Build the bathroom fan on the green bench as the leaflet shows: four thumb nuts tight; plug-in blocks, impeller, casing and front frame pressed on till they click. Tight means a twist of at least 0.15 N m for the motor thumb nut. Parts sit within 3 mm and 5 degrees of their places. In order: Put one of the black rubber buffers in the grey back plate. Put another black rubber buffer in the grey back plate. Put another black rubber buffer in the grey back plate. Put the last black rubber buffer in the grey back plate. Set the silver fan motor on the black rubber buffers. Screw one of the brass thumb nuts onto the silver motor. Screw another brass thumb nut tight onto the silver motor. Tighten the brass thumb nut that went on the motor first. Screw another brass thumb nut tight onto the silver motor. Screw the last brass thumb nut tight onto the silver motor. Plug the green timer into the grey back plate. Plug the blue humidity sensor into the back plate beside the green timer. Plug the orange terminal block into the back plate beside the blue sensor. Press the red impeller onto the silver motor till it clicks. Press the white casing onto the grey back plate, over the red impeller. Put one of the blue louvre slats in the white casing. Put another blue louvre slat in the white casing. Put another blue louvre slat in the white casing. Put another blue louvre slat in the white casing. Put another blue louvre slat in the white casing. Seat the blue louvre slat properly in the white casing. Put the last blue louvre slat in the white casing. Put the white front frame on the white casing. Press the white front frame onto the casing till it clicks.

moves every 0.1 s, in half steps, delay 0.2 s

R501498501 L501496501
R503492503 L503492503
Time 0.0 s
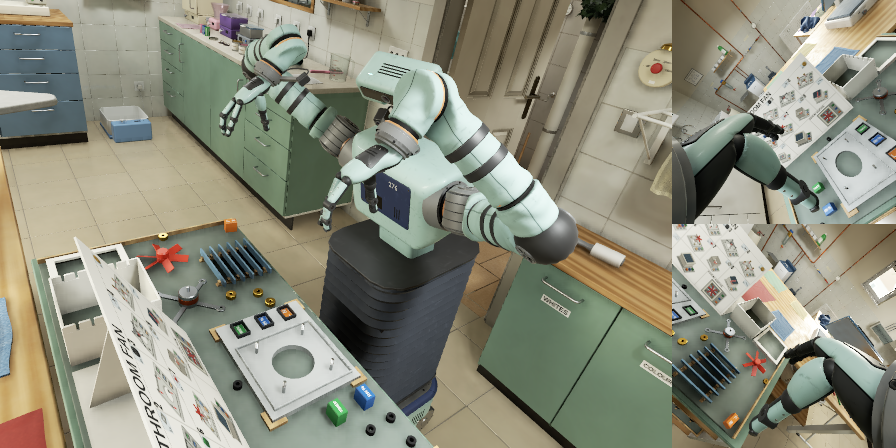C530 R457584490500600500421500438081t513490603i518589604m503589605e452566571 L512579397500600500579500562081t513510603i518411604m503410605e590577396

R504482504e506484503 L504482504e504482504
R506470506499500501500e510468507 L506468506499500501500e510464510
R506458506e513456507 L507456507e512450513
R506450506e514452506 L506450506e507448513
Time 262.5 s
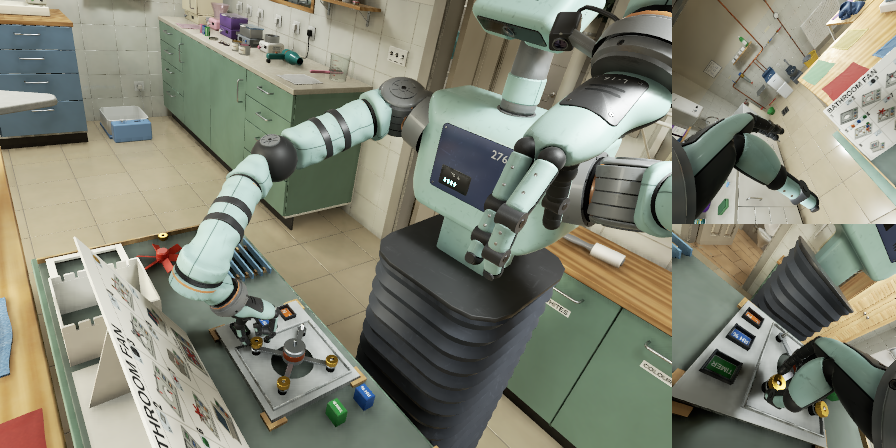C530 R480650396501600499592499538014t513520604i514558605m505536559e478583451 L533534316500600499576501565081t513510603i518411604m503410605e616525329

R498498504m500500501
hold
Ri500498500
Rt499504501i500495500
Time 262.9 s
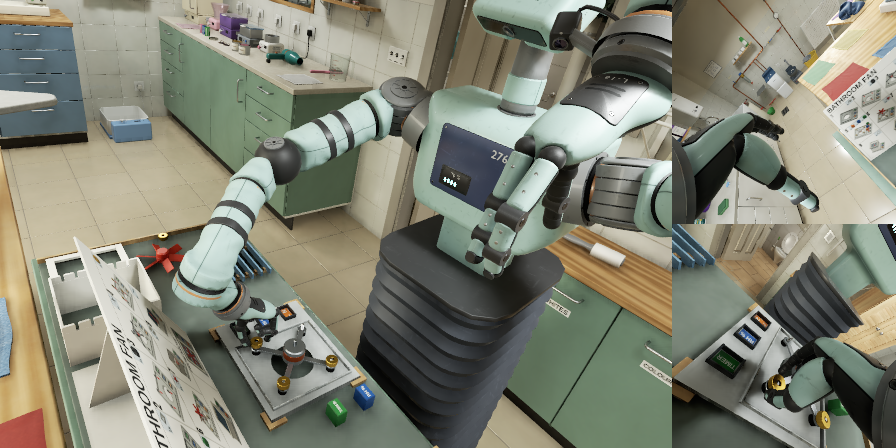C530 R480649396500600500589500545015t513520604i513559605m505536562e480583449 L533534316500600499576501565081t513510603i518411604m503410605e616525329

R502496501499502502500i500494500
R502496501500510500500t500504500i500495500
R501496503500520500500t500504499i500495499
R499498502500542500500t502520493i503480492m500500499
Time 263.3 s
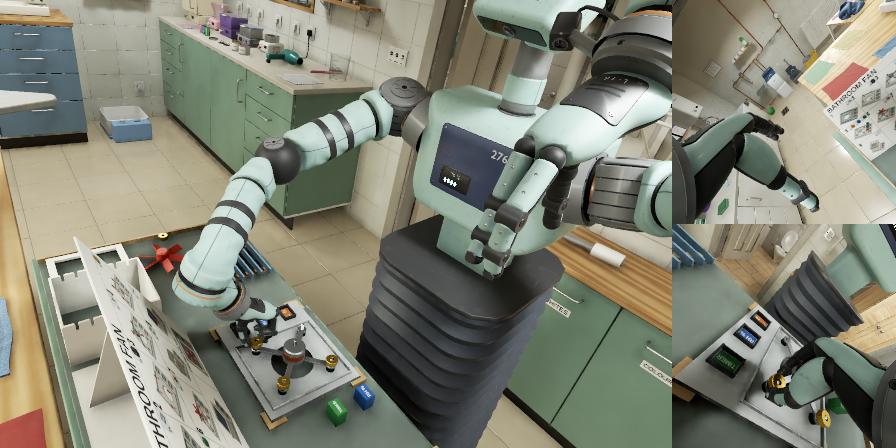C530 R480649396499600500590501544010t513523605i513555606m505536562e480582449 L533534316500600499576501565081t513510603i518411604m503410605e616525329

R499498502498570499500t504532485i506469484m500500497
R499496502498586499500t504531485i506469483
R497496501498588499500t504530486i506470484m500500497
R497496501497584501500t504528487i506471485m500500497
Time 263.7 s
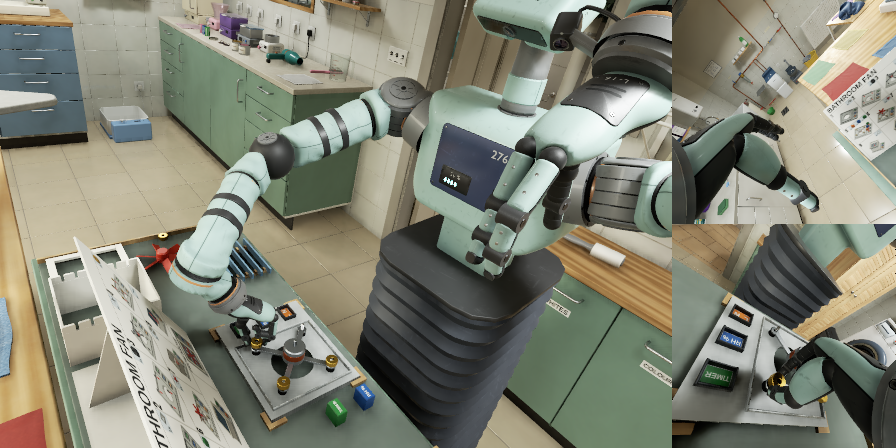C530 R480650396499600501600501506006t513526604i513553605m505536560e476583456 L533534316500600499576501565081t513510603i518411604m503410605e616525329

R497496501497578501500t503525489i504473487
R497496503498570499500t503522492i504477490m500500497
R497496503498564499500t501517494i503481493e487486549
R496496505498562499500t501514495i502484494m500500498
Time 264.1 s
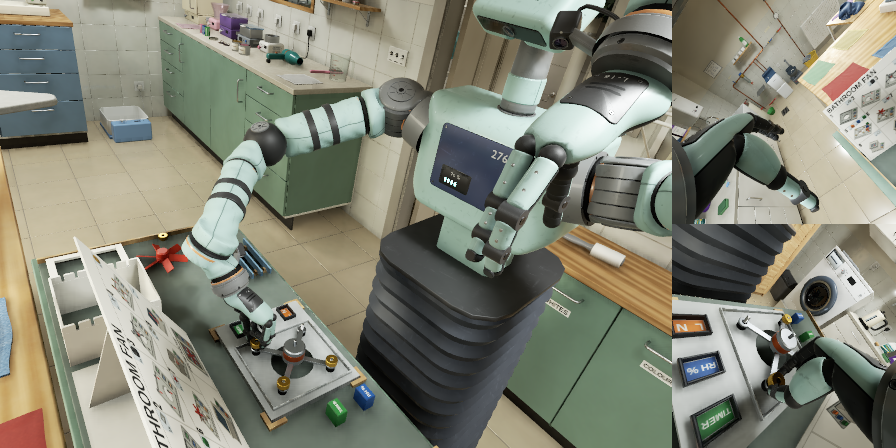C530 R480650396499600500588501453006t513526604i513553605m505536557e470584472 L533534316500600499576501565081t513510603i518411604m503410605e616525329

R496496505498560499500t500512496i502486495m500500498
R496496505498558499500t500509497i502487496m500501498
R496496505499558502500t501512496i503483494
R496498505499560502500t501517494i504478491
